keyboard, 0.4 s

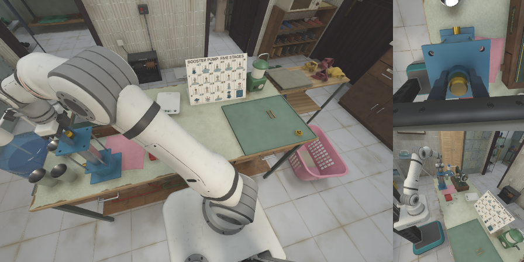R -484 501 329, 0 100 0, -26 0 97, 36. Base. Camera 801, 0 81 58, 100 0 0

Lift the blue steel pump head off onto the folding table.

> a1 r10 s1 x10
